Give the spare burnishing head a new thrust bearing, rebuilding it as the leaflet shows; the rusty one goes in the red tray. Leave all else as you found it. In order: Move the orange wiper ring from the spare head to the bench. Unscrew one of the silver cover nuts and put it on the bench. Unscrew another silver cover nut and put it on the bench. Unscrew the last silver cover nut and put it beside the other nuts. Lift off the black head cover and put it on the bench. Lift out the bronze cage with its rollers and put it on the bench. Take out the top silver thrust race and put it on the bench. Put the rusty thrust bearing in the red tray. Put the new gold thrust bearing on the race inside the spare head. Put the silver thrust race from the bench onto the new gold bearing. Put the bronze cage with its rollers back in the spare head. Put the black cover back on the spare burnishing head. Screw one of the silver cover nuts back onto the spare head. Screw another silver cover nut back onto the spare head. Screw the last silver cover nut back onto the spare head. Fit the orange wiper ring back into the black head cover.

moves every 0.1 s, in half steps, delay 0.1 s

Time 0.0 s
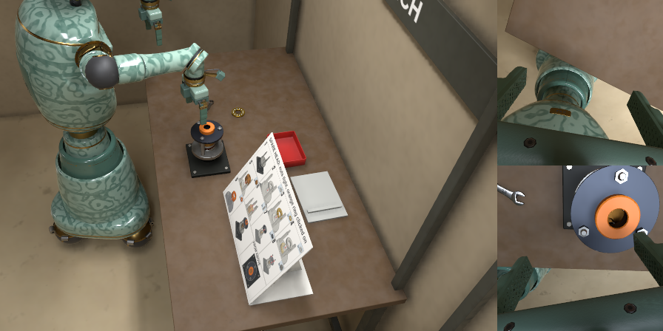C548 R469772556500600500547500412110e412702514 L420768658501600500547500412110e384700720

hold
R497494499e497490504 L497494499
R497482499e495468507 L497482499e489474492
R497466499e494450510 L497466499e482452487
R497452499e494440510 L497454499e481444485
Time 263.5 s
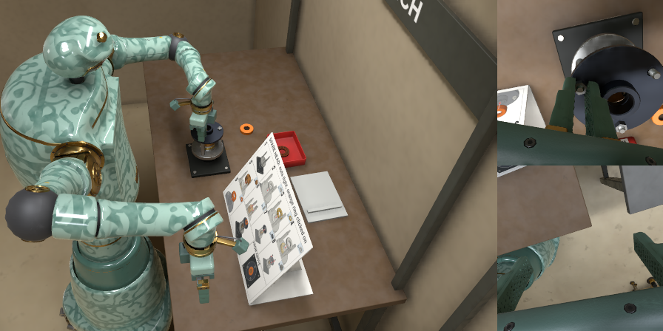C548 R487744387500600500514500401110e419668371 L476784537500600500541500591012e448743602

L500498500498616501500
L500498500498616501500
L500498500499608498500e492534488
L500498500499568498500
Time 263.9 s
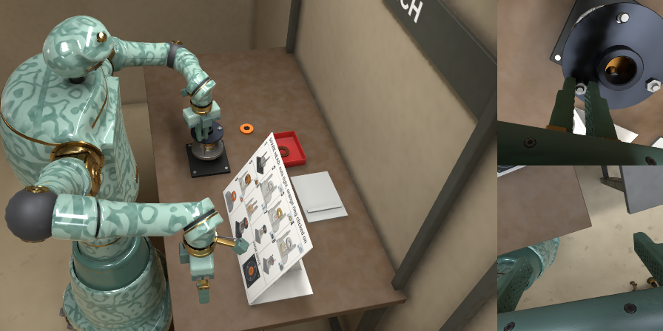C548 R487744387500600500514500401110e419668371 L475784537500600500596500528012e447750600

L500498500500526500500
L500498500500504500500
hold
L500498500500498500515
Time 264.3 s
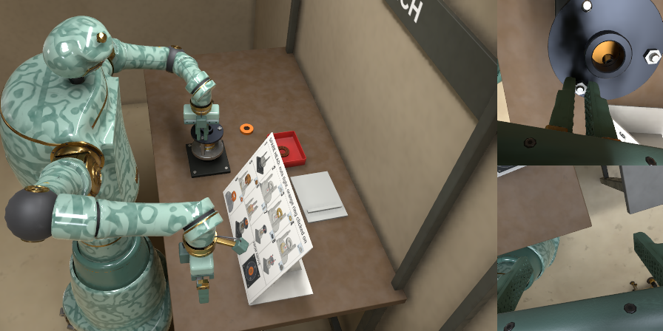C548 R487744387500600500514500401110e419668371 L475784537500600500600500507012e447751600

L500498500500500500508
L498500501500492500500
L498500501500452500500
L500500500500408500500
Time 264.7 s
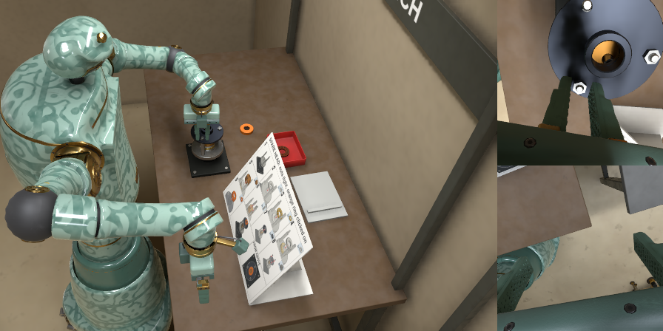C548 R487744387500600500514500401110e419668371 L476784537500600500599500514020e447749600

L499500498500388500500e507470510
L498500501500384500500
L498498501500382500500
L498498501500382500500e506472508
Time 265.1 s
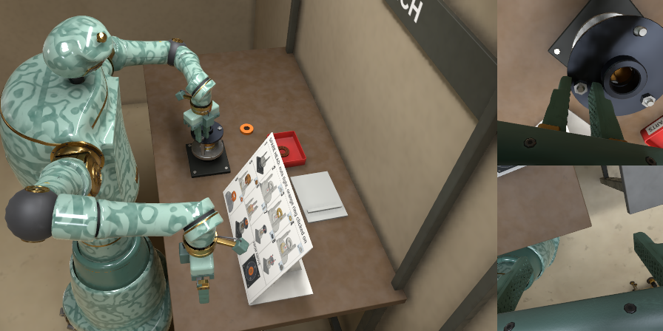C548 R487744387500600500514500401110e419668371 L476784537500600500557500582020e448742603

L500498500500384500500
L499500498500384500500
L499498498500382500500
L498498501500384500500e504474504
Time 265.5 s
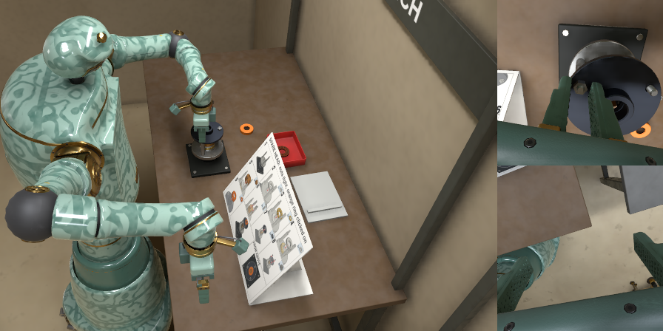C548 R487744387500600500514500401110e419668371 L476784537500600500473500596020e450736604

L498498501500384500500
L500500500500384500500
L500500500501384502500
L500498500501382502500e504478503
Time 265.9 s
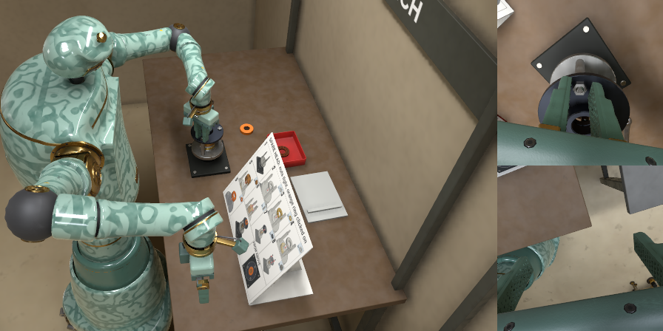C548 R487744387500600500514500401110e419668371 L476784537501600500409500541020e451730605

L498498501500382500500
L498498501500384500500
L498500501500384500500
L500500500500384500500
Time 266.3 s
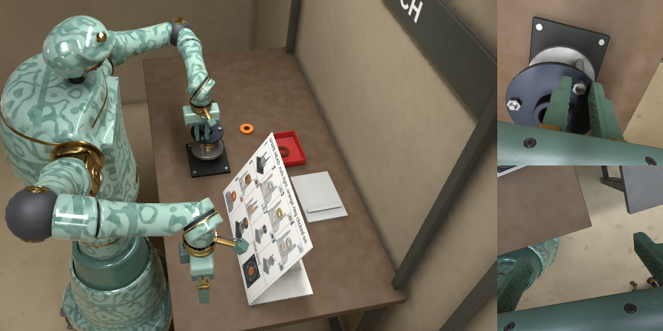C548 R487744387500600500514500401110e419668371 L475784537500600500410500457020e452725605

L499498498500384500500
L500498500500382500500e504480498
L500498500500382500500
L498500501500384500500
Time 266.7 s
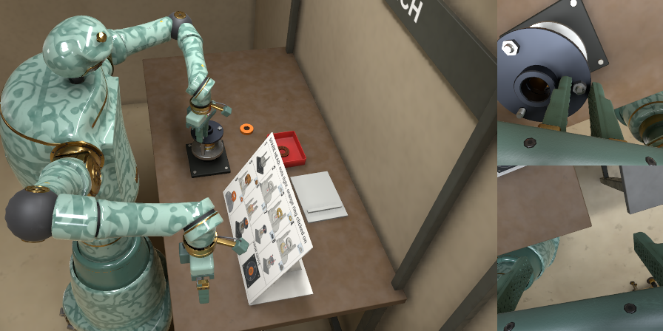C548 R487744387500600500514500401110e419668371 L476784537500600500476500403020e452720605

L498500501500384500500
L499498498500392500489
L499498498500432500500
hold
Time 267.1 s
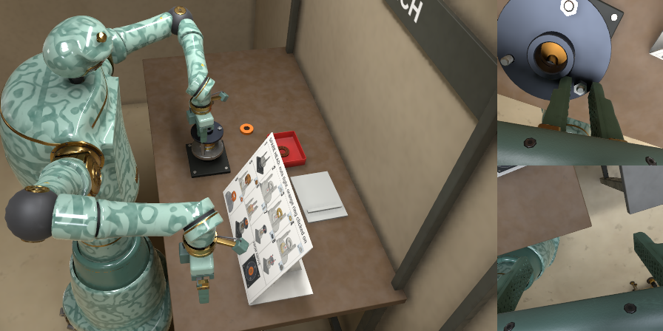C548 R487744387500600500514500401110e419668371 L475784537500600500553500415012e453714604

L500500500500496500500
L500500500500508500500
L500500500498548501497
L500500500498592501497e496526504
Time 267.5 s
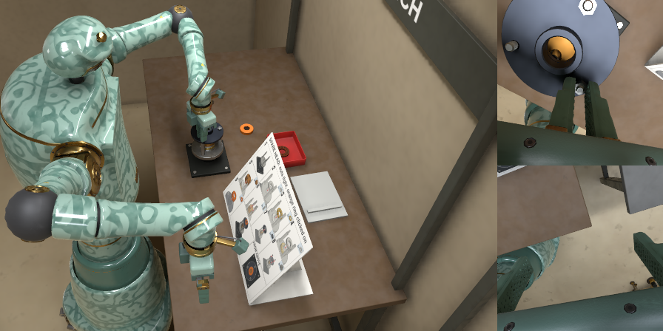C548 R487744387500600500514500401110e419668371 L475784537500600500551500414012e453715604

L499500498500614500505
L499500498500618500500
L499500498500616500500
L499500498500616500500
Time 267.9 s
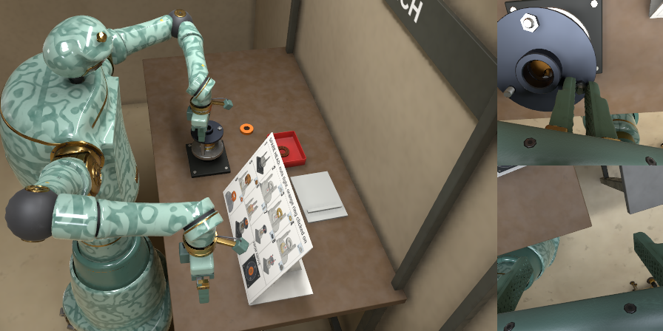C548 R487744387500600500514500401110e419668371 L475784537500600500471500404012e452721605

L499500498498618501500e495532503
L499500498498618501500
L499500498497616499500
L499500498497616499500
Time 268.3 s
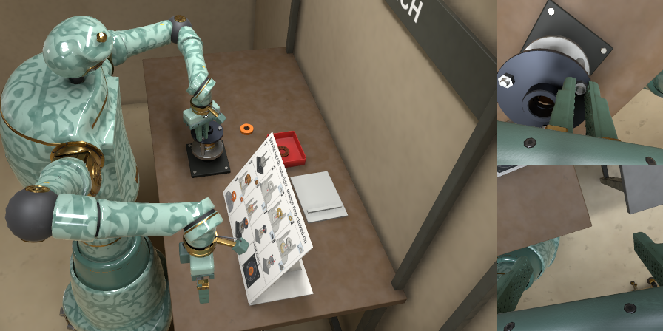C548 R487744387500600500514500401110e419668371 L476784537500600500408500461012e451726605

L499500498499616498500
L499500498500618500500
L499500498500618500500e495532498
L499500498498616501500
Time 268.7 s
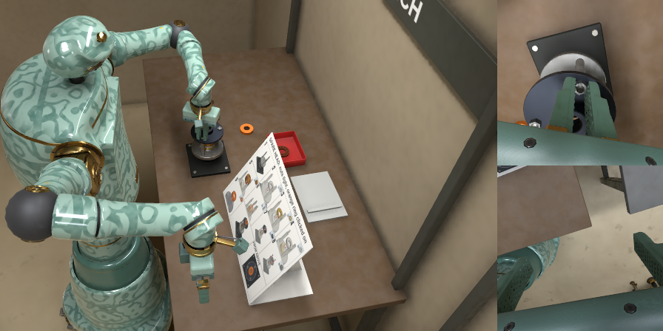C548 R487744387500600500514500401110e419668371 L476784537500600500411500545012e451732605

L499500498498616501500
L499500498499618498500
L499500498499618498500e493532495
L499500498498616501500
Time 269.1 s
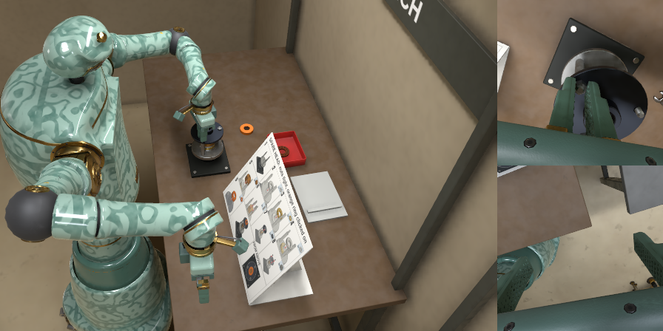C548 R487744387500600500514500401110e419668371 L476784537500600500477500597012e449738604

L499500498498616501500
L499500498497618499500
L499500498497618499500e491536491
L500500500499616498500
